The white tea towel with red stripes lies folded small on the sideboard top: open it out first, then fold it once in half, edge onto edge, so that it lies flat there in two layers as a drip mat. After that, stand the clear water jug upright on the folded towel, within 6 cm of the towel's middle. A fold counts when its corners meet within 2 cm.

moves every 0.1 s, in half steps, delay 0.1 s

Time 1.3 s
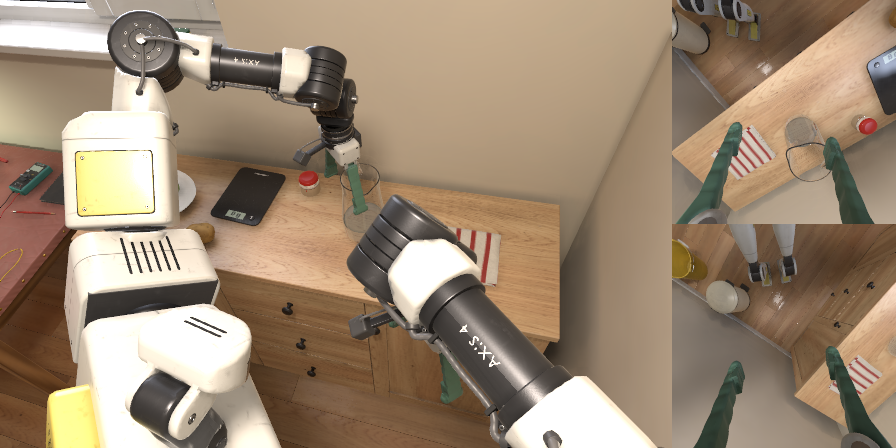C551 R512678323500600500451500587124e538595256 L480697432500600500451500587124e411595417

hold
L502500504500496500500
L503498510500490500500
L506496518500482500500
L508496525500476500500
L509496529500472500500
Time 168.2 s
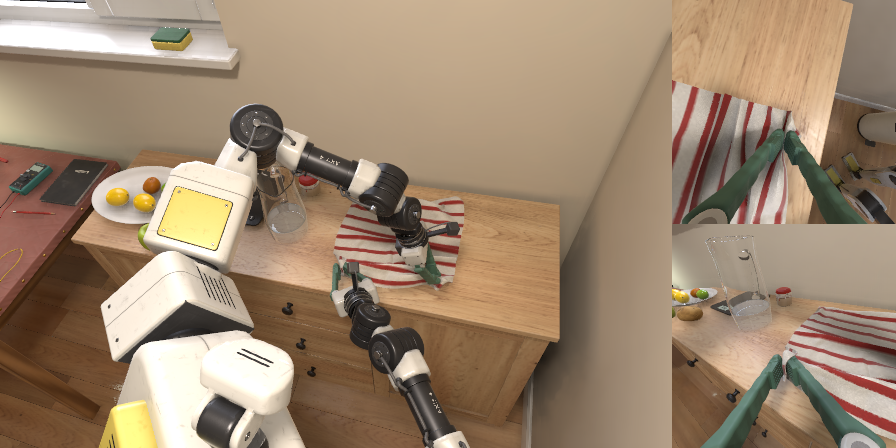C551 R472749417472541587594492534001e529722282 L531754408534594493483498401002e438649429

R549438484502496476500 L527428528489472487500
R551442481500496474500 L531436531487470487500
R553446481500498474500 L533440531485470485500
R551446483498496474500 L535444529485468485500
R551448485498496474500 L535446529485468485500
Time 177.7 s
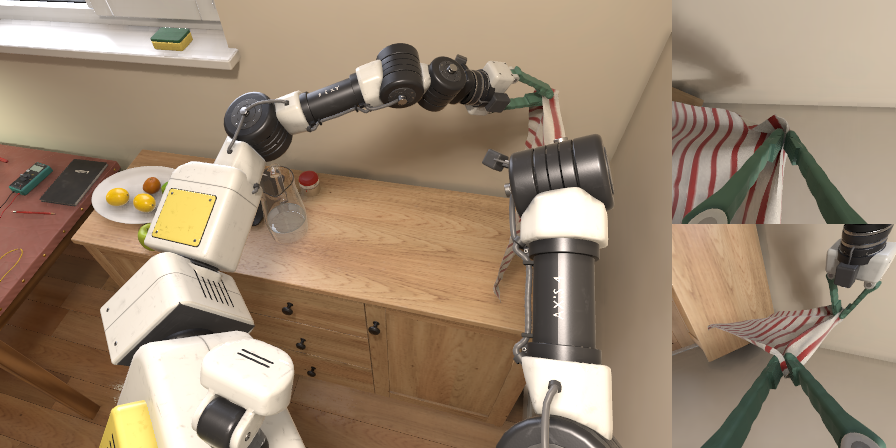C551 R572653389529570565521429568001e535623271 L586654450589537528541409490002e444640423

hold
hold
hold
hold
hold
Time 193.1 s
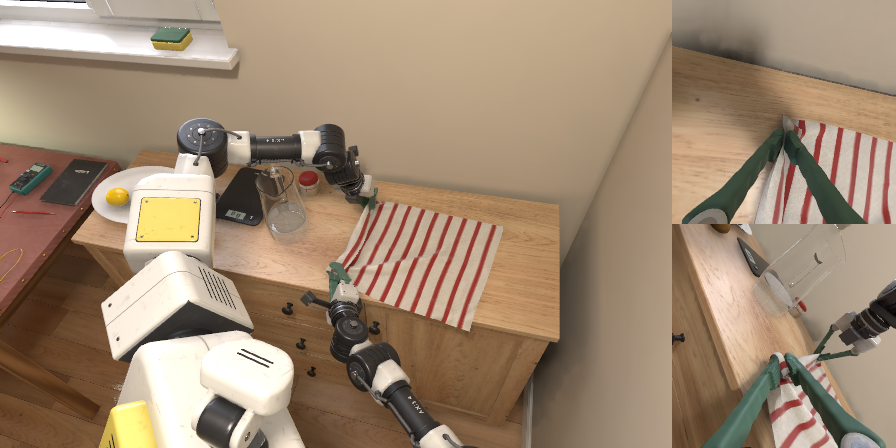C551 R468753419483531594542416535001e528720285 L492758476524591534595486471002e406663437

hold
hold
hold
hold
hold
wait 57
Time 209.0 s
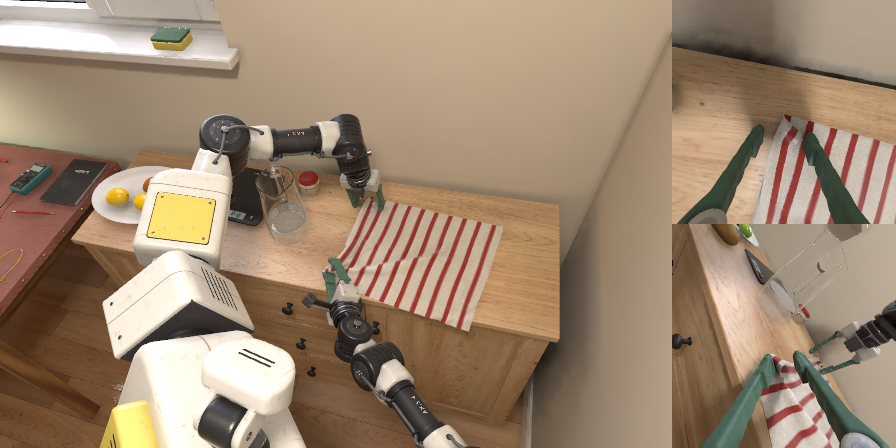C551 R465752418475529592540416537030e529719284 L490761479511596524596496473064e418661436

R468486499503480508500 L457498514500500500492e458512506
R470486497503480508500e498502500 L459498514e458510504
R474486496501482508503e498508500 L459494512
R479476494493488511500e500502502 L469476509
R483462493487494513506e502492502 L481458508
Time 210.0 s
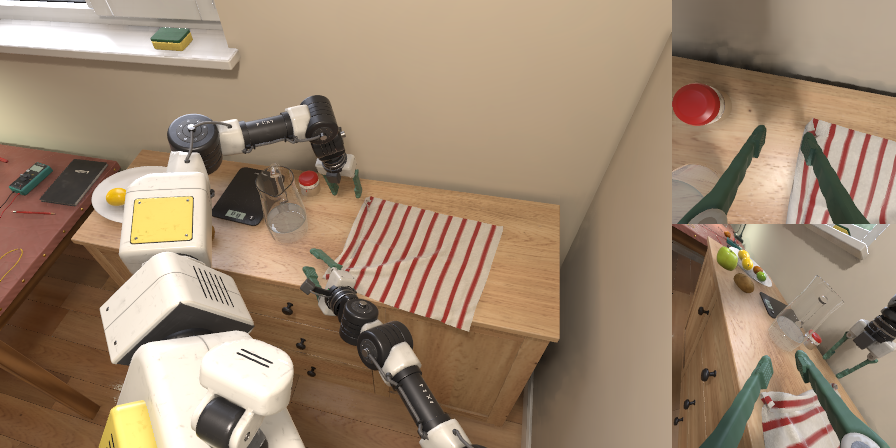C551 R454741417454530584545427551036e528718285 L476750483511597524596496473055e403659437

hold
hold
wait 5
R514500499496506504500e510494497 L504498496500506500505
R530502499495512509503e520486494 L507494489500516502506
R546504500493518511503e527480490 L509494483498524502500
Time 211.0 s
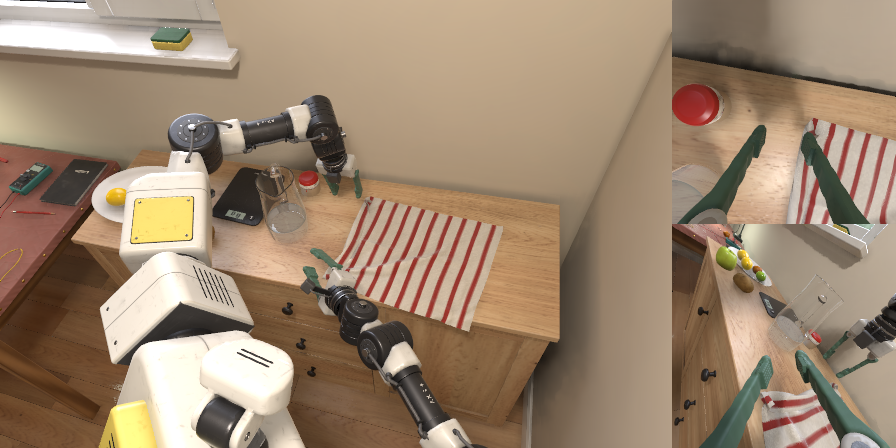C551 R456741417455531584547428551036e529717285 L476750483511597524596496471055e403659437

R558504499493526515497e525490486 L510496479498530504507
R566504502491528517500e516508482 L510498479498532504500
R569502504491528517492 L512496477496534504504
R569504504491530517500 L512494477496534504500
R570506502491530517500 L514492477496534504503
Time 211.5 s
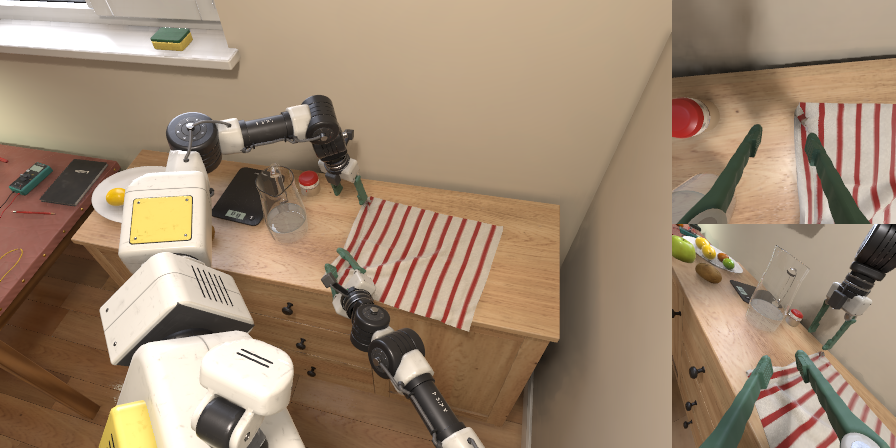C551 R472742417471532590567439543031e535717281 L479749477514597519584499445069e404658436

R572506499491528517500 L514494477496534504500
R576508499491528517500 L514498477496534504503
R581512503493530517500 L514498475498534504500
R585512506496530518497 L512496475498532504505
R589512506498528520500 L512496475496532504500
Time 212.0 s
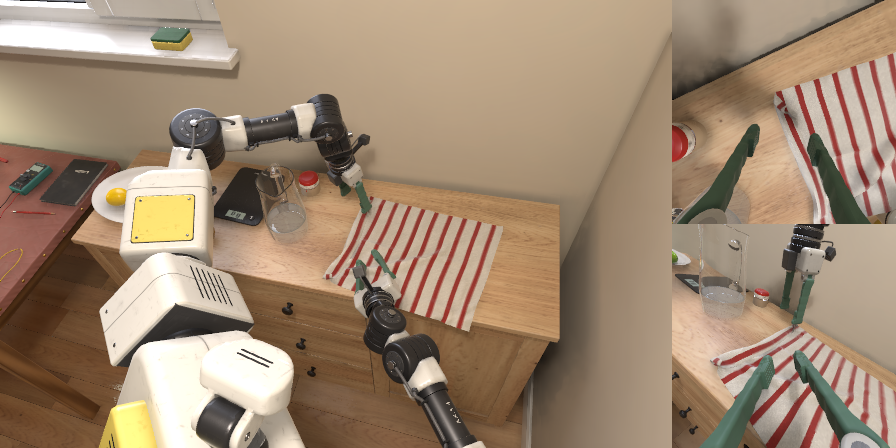C551 R492744417491536593585455526031e536721277 L483748470514598512561500421075e406655436

R595512505500528520496 L512498477496534504505
R601512505500528518500 L512504475498534504500
R599510507500528520500 L510508475499534506506
R597512507500528520500 L510510473499534506500
R597512507500530520500e490510501 L512512473498534504506
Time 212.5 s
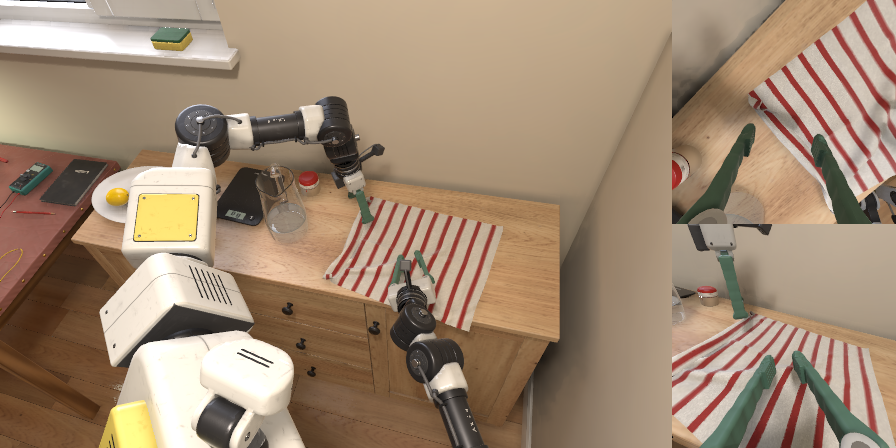C551 R519747419508537592596473502027e537724273 L486748463512599505533501406091e411653435

R595514507500530520503e487508507 L512512473498534504500
R593516508500528520497e487502511 L512512473500534504506
R595516505500528518500e489496515 L512514473500534504500
R593514504500528518500e489492517 L512514473498534504506
R575510503499522514500 L514512473498532504500
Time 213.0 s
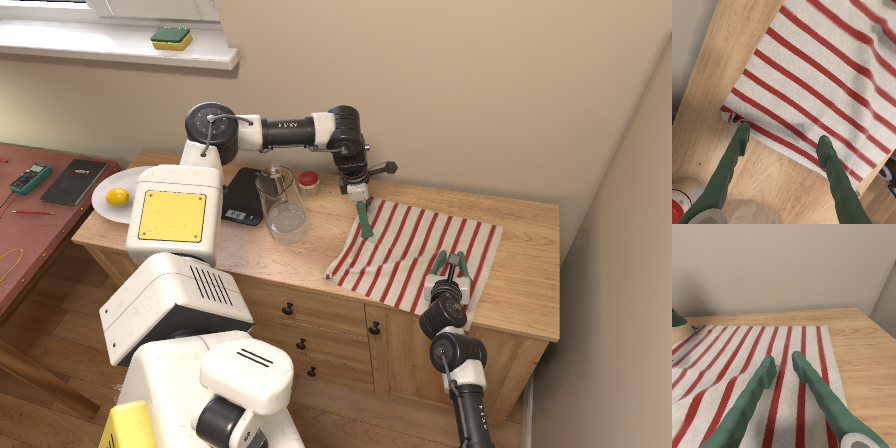C551 R545751421525541588597492476023e535725275 L489752456509600501500501400103e416651435

R551506503499516510500 L512512473500530504503
R526502502 L508510477500526504500
L505508486500518502500
L501504492500510500500
L500502498
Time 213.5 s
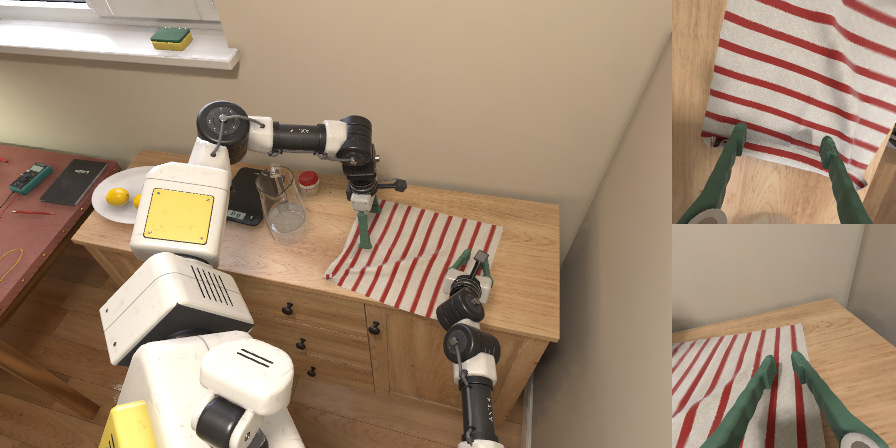C551 R558753422532544584594500465024e533723278 L492755450505600499475501403112e422650434

hold
hold
R498516498 L500514500
R494532499 L498530500
R494538501 L496536502
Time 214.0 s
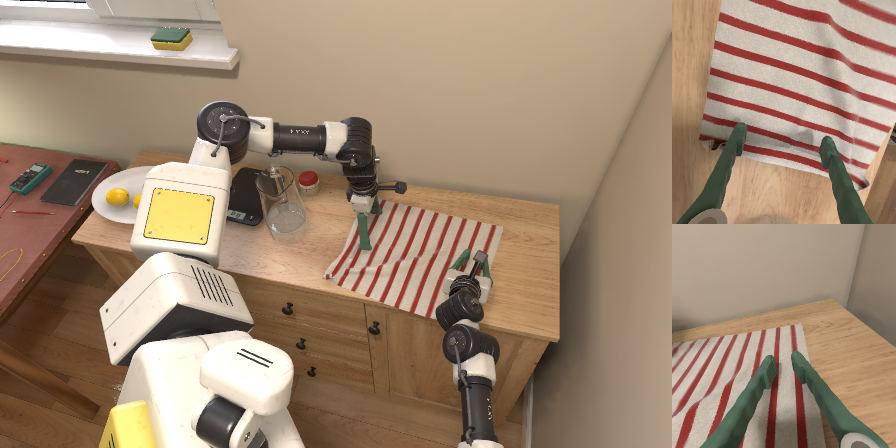C551 R557754422532544584593500464024e533723278 L492756449506600499473501404112e422651434

R498534502 L494534503
R500524500 L496522500
hold
hold
hold
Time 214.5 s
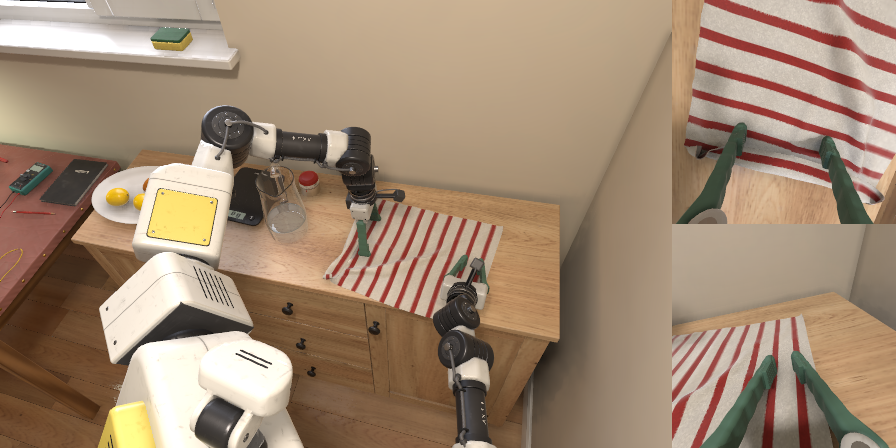C551 R556760422532543585594500465023e531725278 L491762449506600499473501404112e422654434

hold
R506512499 L489502507
R512512499 L479500510500500500500e476510506
R516512501 L475500512e472510507
R520512500 L475502512e478500502
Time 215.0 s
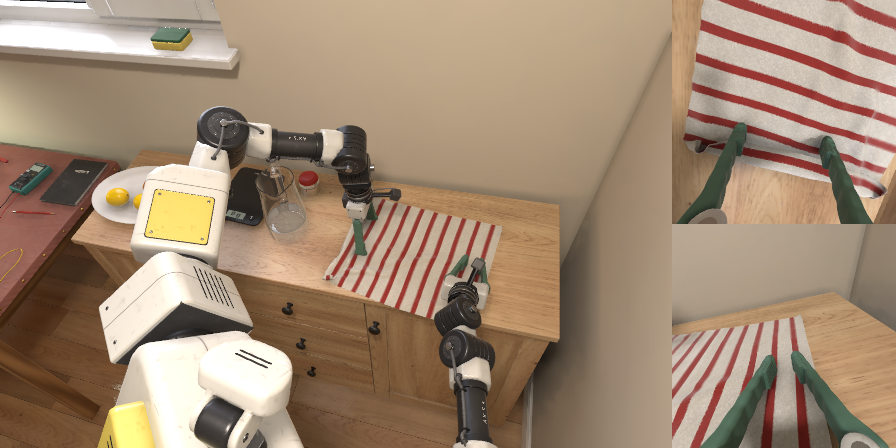C551 R557760422532543585594500465023e531724278 L488762451506600499473500404112e420655435

R524512500 L475500508e476502502
R528510497 L472498507
R526510500 L475500510
R522510500 L475502510
R522510500 L477500508
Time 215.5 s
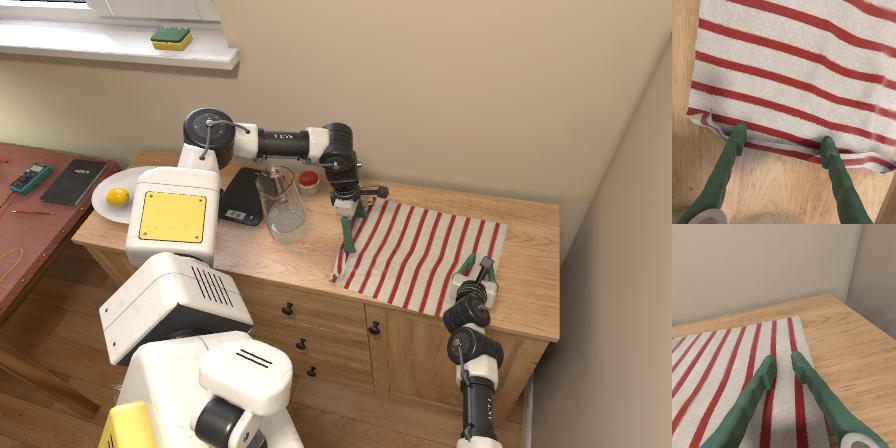C551 R562760423532543585594500465023e532723279 L481762453506600499473501404112e412655436

R522510500 L478500506
L488500503
hold
R506510497
hold
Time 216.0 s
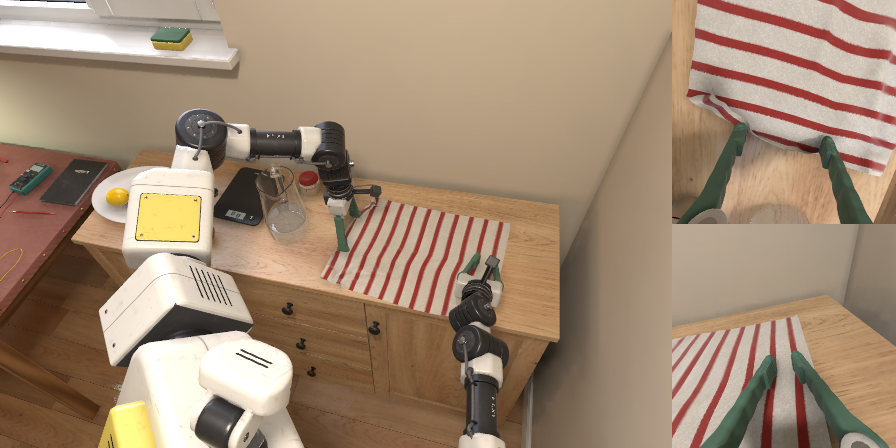C551 R565760423532543584594500465023e532721280 L477762454506600499473501404112e408656436

hold
hold
L502502502
hold
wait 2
L502482500
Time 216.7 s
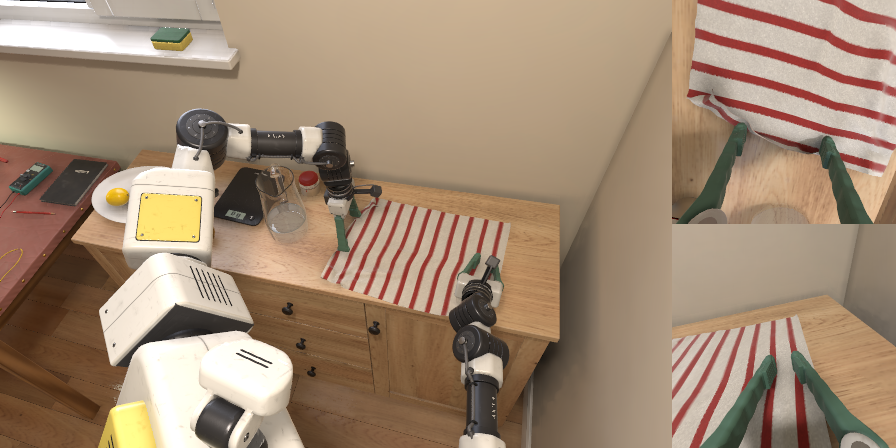C551 R565760423532543584594500465023e532721280 L477762454506600499473501404112e408656436

L504464500500500500490
L506466495500500500490
L507478491500500500460
L513490491498500500460
L517498488498500500460
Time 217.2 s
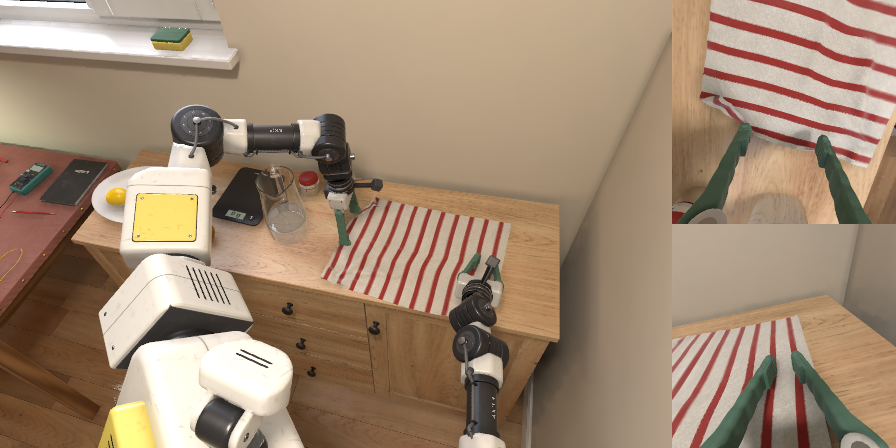C551 R565760423532543584594500465023e532721280 L478755453506600499473501404093e407653435

L517502490500500500460
L517502490500500498460
L517508492500500498460
L514514495500500498473
L508524499
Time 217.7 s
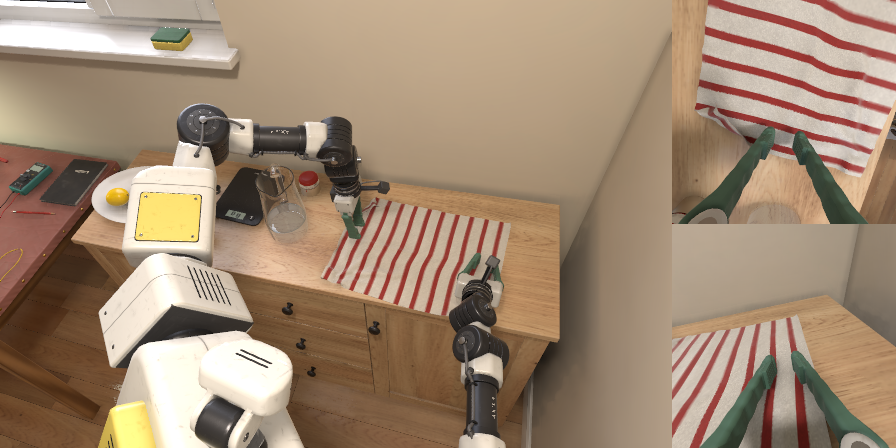C551 R565760423532543584594500465023e532721280 L483756450507600499473501404021e411652435

L505534506
L504530518500498500500
L505518528500496498500
L505508536500494498500
L506504540500494498500
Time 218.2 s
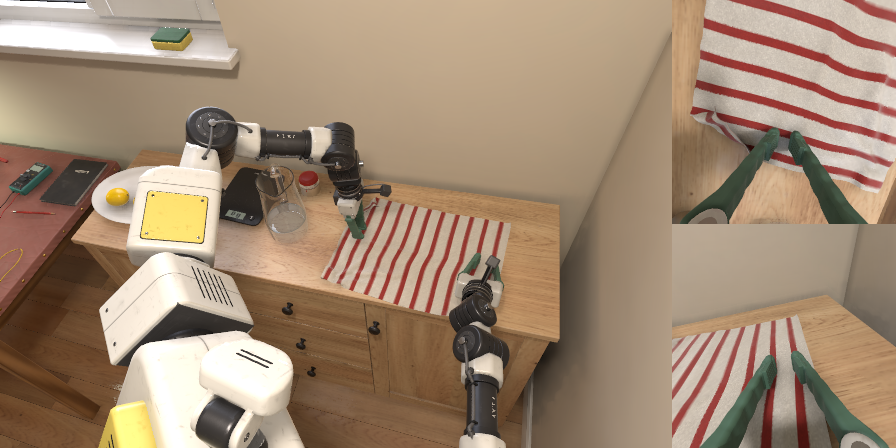C551 R565760423532543584594500465023e532721280 L484762454508600498475501403016e413655436

L508502541500494498500e510510501
L508502543500494496500
L506502544500494496500
L504502544500492496500
L504502546499490494500
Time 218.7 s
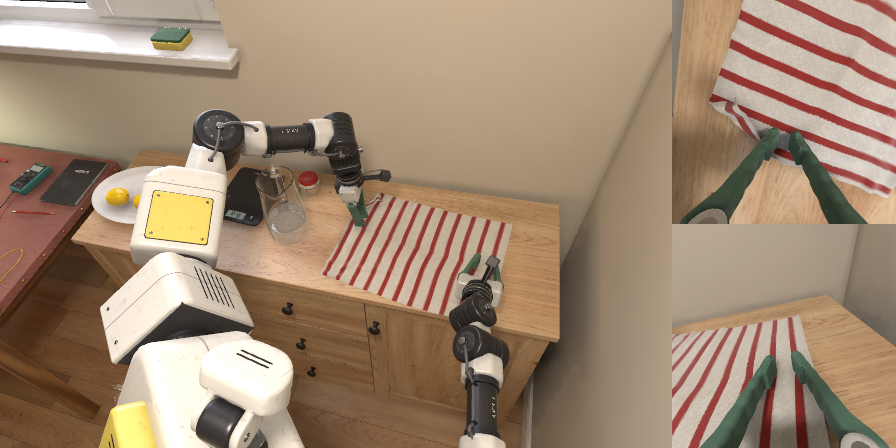C551 R565760423532543584594500465023e532721280 L485762466511599498481500402016e416657436

L502502546499488494500
L500502546501488492500
L498500544501486490500
L496500547499486490500
L496502547499486490500
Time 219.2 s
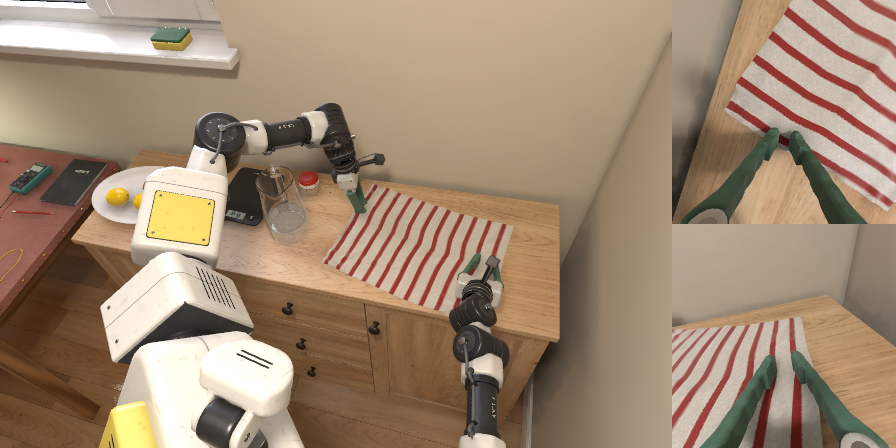C551 R565760423532543584594500465023e532721280 L485762478518598499493500400016e416659436

L498500542501486492500
L499500538501488492500
L502502524
L501502508
hold
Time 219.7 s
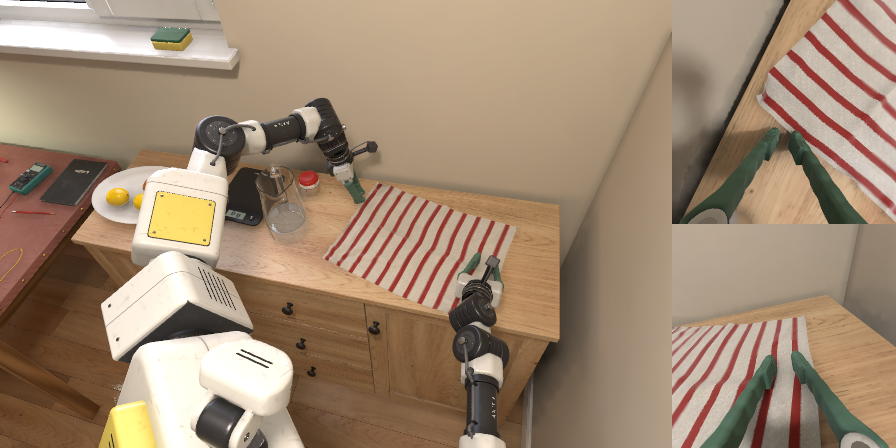C551 R565760423532543584594500465023e532721280 L485762487525597501502500400016e415661437

hold
hold
L502484496500502502505
L501468484501508506500
L496466460501516508500e494482497
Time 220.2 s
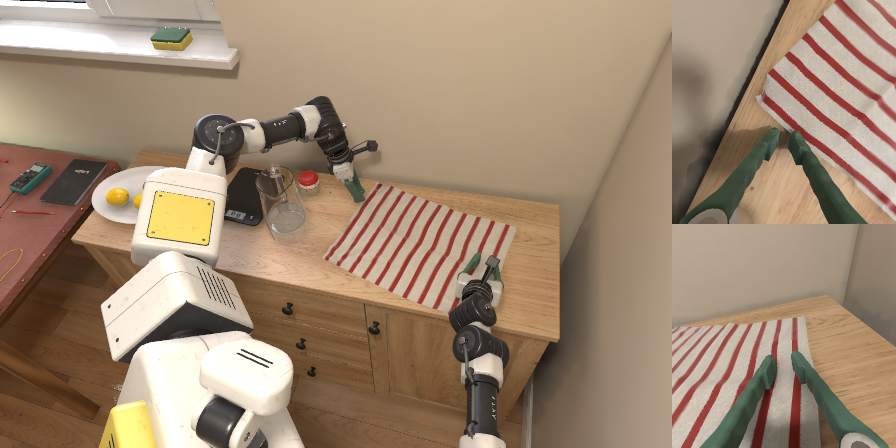C551 R565760423532543584594500465023e532721280 L485759486524597501501501400018e415660437

L488476439501520508503e476484498
L483492421501526508500e466486499
L482504409501530510503
L481504403501530510500
L479500403501530510500
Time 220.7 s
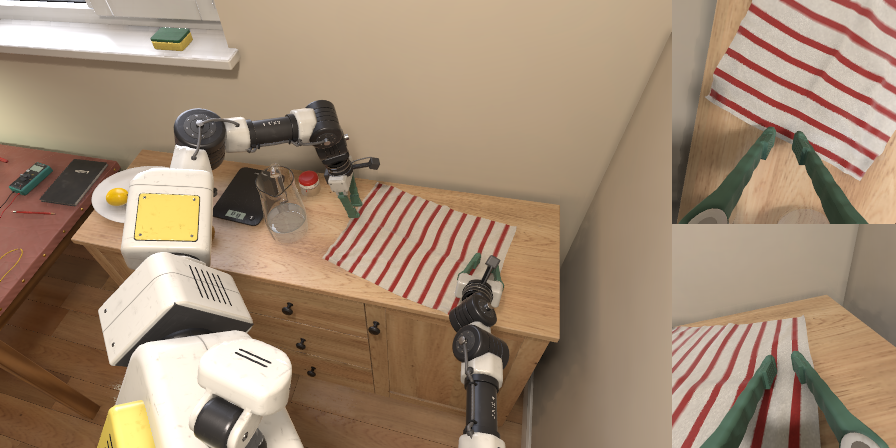C551 R565760423532543584594500465023e532721280 L481756466516599499478502403027e407656436

L484500409499528510500
L487506421499524508500
L491518447499516506500
L493528472498508504505
L497536486
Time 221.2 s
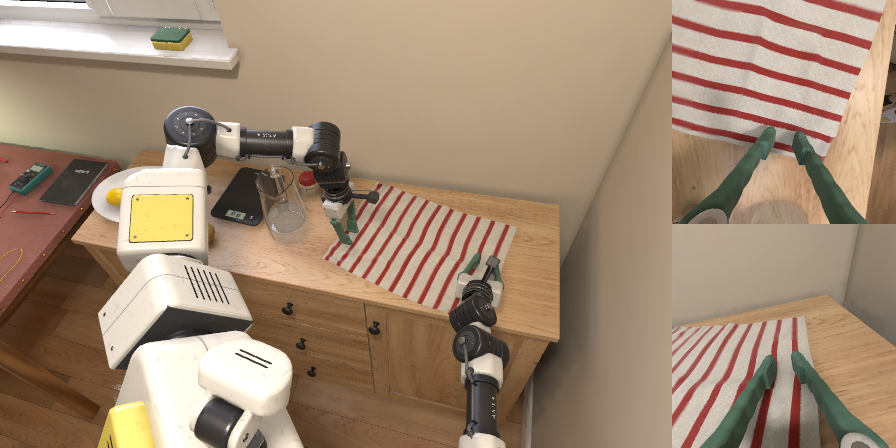C551 R565760423532543584594500465023e532721280 L477758446508600497458501409027e404653436

R504510500 L499534490
R506510503500502500500 L499520484500494500500
R511508509 L502508474500488498497e492510501
R511508513500500500500 L501508470498486498500e490510501
R511508515502500500500 L501508468498486500500e492510503
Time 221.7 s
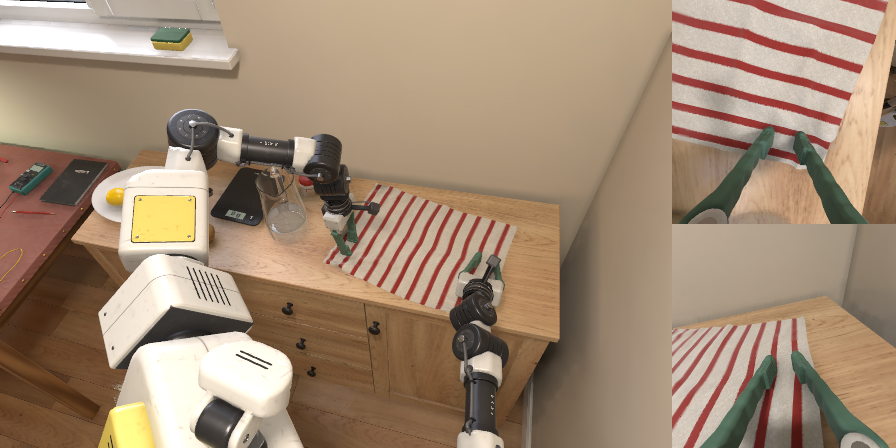C551 R566760424532542585593500464023e531720282 L477762440508600497462501407028e404655436

R511508513 L501508466500484500500e496508502
R509508513 L501506466500484500500e502500500
R509508511502500500500 L501508468500484500500e504498500
R509508511 L503508472498486500500e500504502
L503508484498492500500e498504502
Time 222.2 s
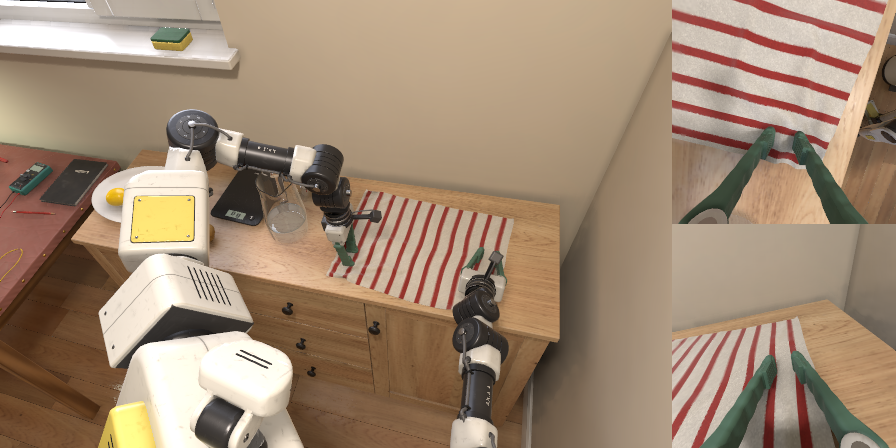C551 R568760428532540586594500465023e528717286 L477762431509600499476501403028e404656436

L500508496
R504508500
L500508500
R504506500 L500504500
R504490498 L500488500500496500500
R499470494 L502468504500492500505
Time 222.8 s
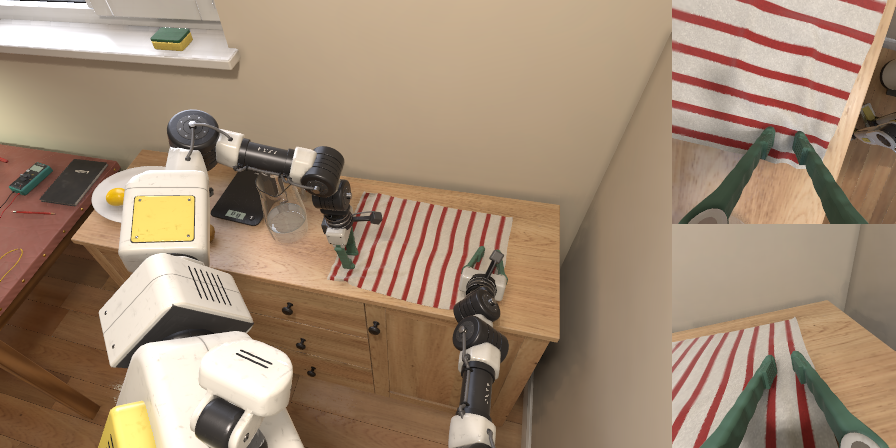C551 R568759428532540586593500465023e527716287 L477762430509600498478500402029e404656436

R487454491500498500500 L507458513502486498500
R471452489500496500503 L508464525502480496503
R442462485502490500500 L511478537503474494500
R414476486502484500505e515536463 L514492547503468494500
R400486485502484500500 L516496549503464494500
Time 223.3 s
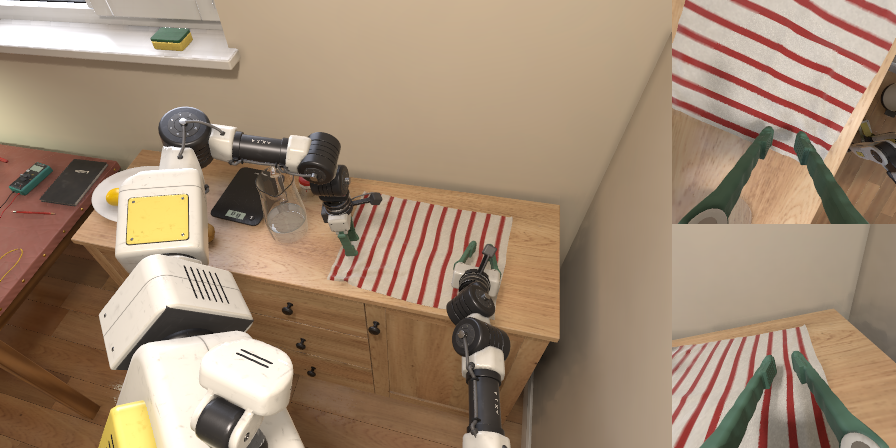C551 R559749425528540587595500469028e534719280 L479754437512599502497503400032e401653435

R394490485502482500500 L516494547505464491503
R394490483502482500500 L514494547505464491500
R394484483502482500505 L514494547505464493504
R396488487502482500500 L514496547505466493500
R399492489502482500500 L514498547505466491500e504508502
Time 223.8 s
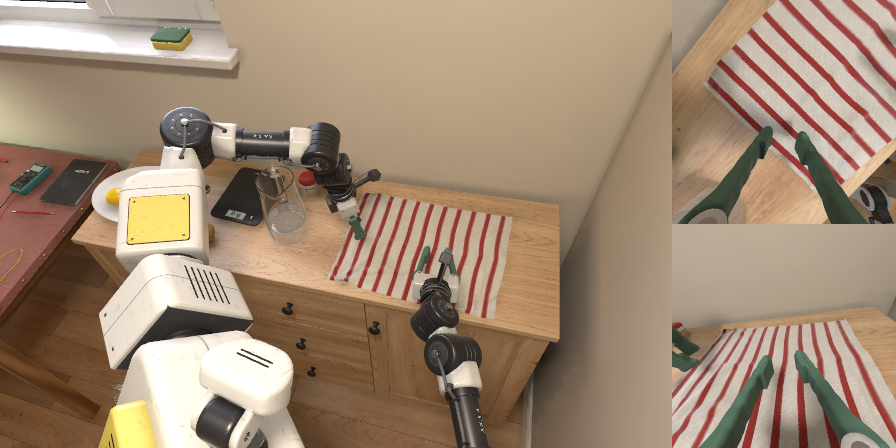C551 R530745420514538591599500485034e535727273 L484752450517598511531505405036e402654436

R397494491502482500500 L514498547503464492500e506512503
R399498495502482500505e478518504 L514494549505464491503e512504501
R401500497502484502500 L514494547505466493500e516500501
R401504497502484502500 L514496547505466493500e516502501
R400502501502484500500 L512494547505464491500e514496499
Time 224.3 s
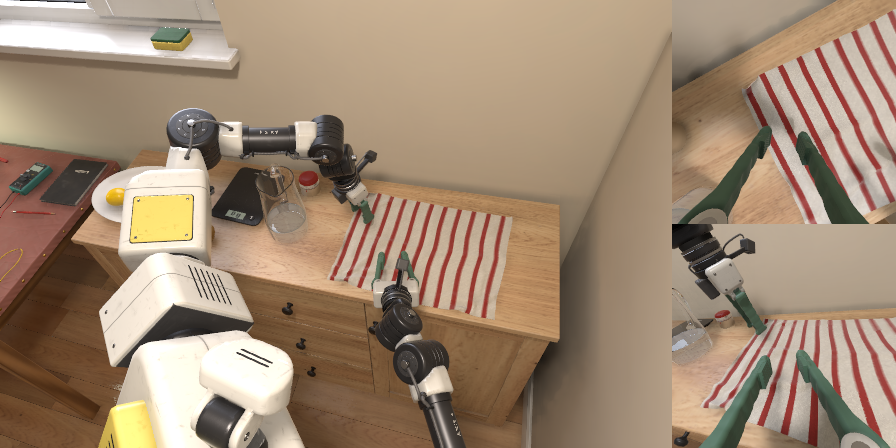C551 R502744418500536593600500500039e530732273 L488751463518596520561505421039e405655436

R400510503502484500504 L510494549505464491503e514496499
R400510505502484500500 L512490549505466491500e520500500
R408510504502486500500 L512492547505466493500
R428510504502488502500 L514492545505466493500
R452508502502492502500 L514494541503468494500
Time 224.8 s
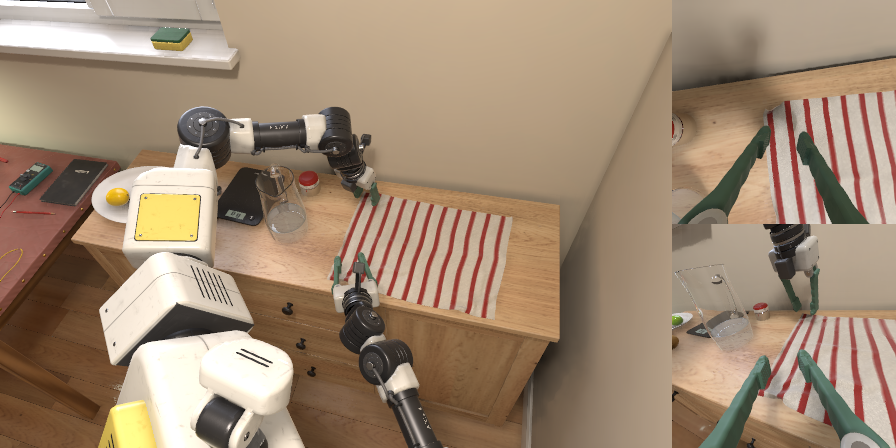C551 R476746419487535593599500514043e522734278 L491749476517594530584502446042e410654436

R476502502 L513494533503472494500
R492500501500498500504 L508496523504480496504
L503498512504490498500
hold
R500500500500500500497 L500500500500500500500
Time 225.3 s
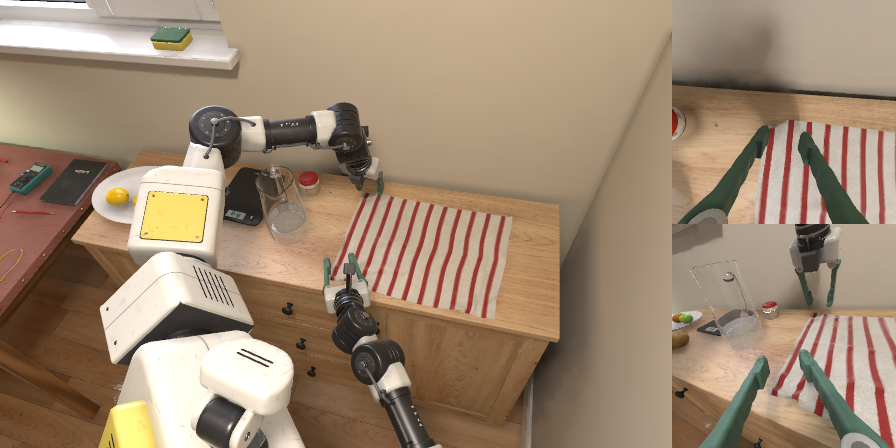C551 R471747419484534593599500517047e519734279 L493748483514592535593500463046e416654435

hold
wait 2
L500500500500500500503
L500500500500500500503
L500500500500500500503
L500500500500500500497
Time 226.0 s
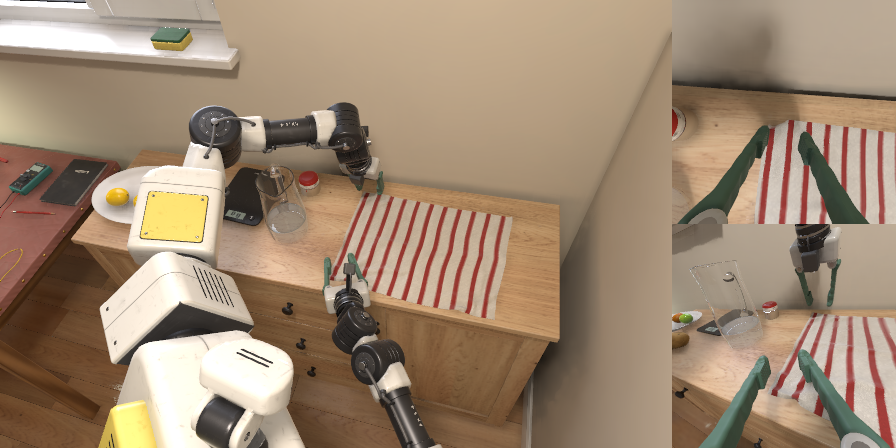C551 R471747420484534593599500517044e519734279 L493748483514593535593500463046e416654435

hold
hold
hold
L498498498
hold
hold
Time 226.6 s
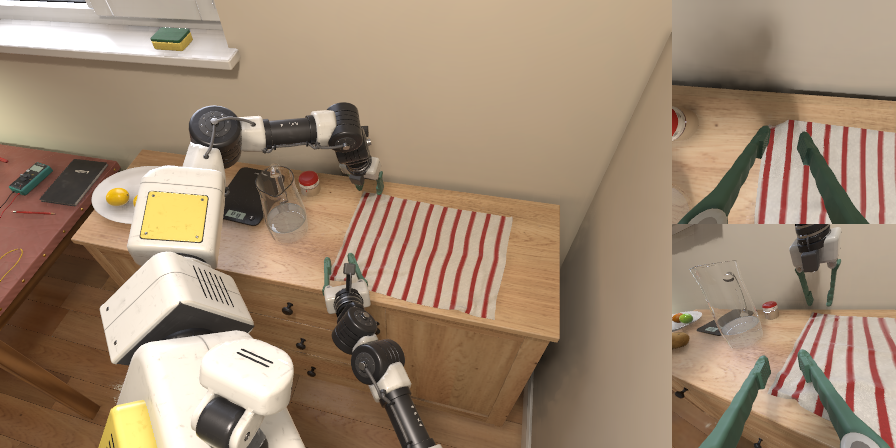C551 R471747420484534593599500517044e519734279 L493748483514593535593500463043e416654435

hold
R503518510500500500503 L500522504500498500503
R504536518500500500496e495494510 L499540506500494500496
R504544520e495492510 L499548506500492500500
R505540516e497492510 L500548504500494500500
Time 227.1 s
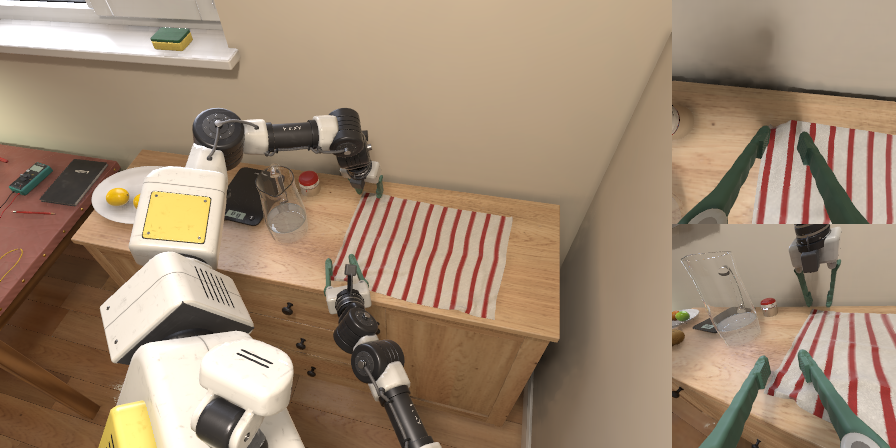C551 R472752422484534593599500517046e519734280 L493753484513593536594500466043e417656436

R503538508500500500507 L502542502500498500506
R500532502 L500532500
R498520500 L500518500
hold
hold
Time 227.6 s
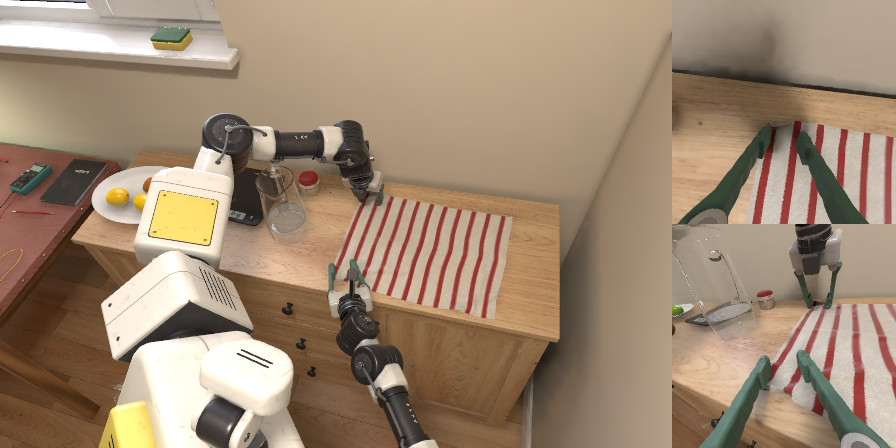C551 R472759424484533593599500517040e517734281 L493761484512593536595500468039e420660436

R502504500
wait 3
R502504500500500500490 L500506500500500500490
R502504500500500500490 L500506500500500500490
R502504500498500500490 L500506500500500500490
L500504500500500498490
R500504500498500498490 L500504500500500498490
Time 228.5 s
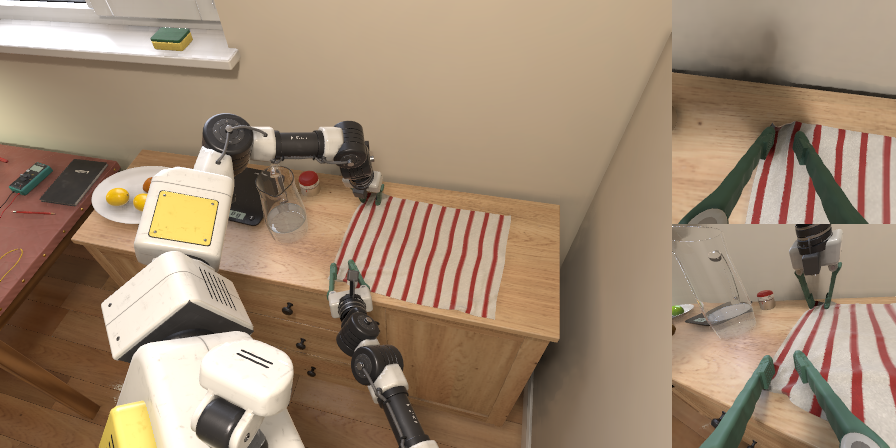C551 R472759424484533593599500517030e517734281 L493761484512592536595500468029e420660436

R500504500500500498490 L498504502498500500490
R500504500500500500490 L500504500498500500490
R502504500500500500490 L500502500500500500492
R502502500498500500493
R502502500498500500495 L500502500500500500495
